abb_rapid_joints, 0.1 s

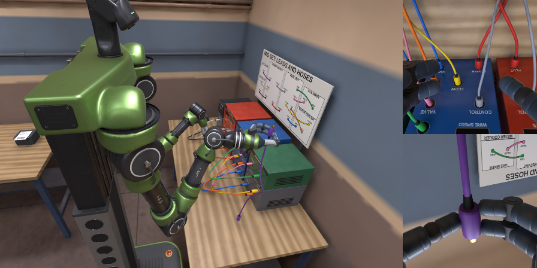R joints -29 8 142 -53 -72 -67, 575 -66 621, 94 34 -3, -34 94 0, 15, tips 0 -16 128, 12 16 130, -12 16 130. L joints 28 -3 125 -20 -83 -125, 462 432 281, 34 -6 -94, 17 99 0, 60, tips 0 39 138, 12 -38 139, -12 -38 139. Torso joints 754. Base. Camera 143 -664 1061, 20 80 -56, 98 -22 4
T_ROB_R: MoveAbsJ [-29.4,8.3,141.5,-53.3,-72.0,-67.2], vmax, fine, tool0;
T_ROB_R: g_MoveTo 14.5;
T_ROB_R: Set_thumb [0.0,-15.6,128.0];
T_ROB_R: Set_index [11.5,15.9,129.8];
T_ROB_R: Set_middle [-11.5,16.2,130.5];
T_ROB_L: MoveAbsJ [27.8,-2.5,125.1,-20.4,-83.1,-125.2], vmax, fine, tool0;
T_ROB_L: g_MoveTo 60.1;
T_ROB_L: Set_thumb [0.0,39.1,137.7];
T_ROB_L: Set_index [11.5,-38.1,138.7];
T_ROB_L: Set_middle [-11.5,-38.1,138.6];
Set_torso [754.1];
Set_base [0.0,0.0,0.0];

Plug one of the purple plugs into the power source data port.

T_ROB_R: MoveAbsJ [-29.4,8.4,141.5,-53.3,-72.1,-67.2], vmax, fine, tool0;
T_ROB_R: g_MoveTo 0.3;
T_ROB_R: Set_thumb [0.0,-10.0,124.7];
T_ROB_R: Set_index [11.5,10.0,127.0];
T_ROB_R: Set_middle [-11.5,11.4,128.6];
T_ROB_L: g_MoveTo 60.3;
T_ROB_L: Set_thumb [0.0,39.0,136.9];
T_ROB_L: Set_index [11.5,-37.8,138.0];
T_ROB_L: Set_middle [-11.5,-37.7,138.0];
Set_base [0.0,-0.1,0.0];
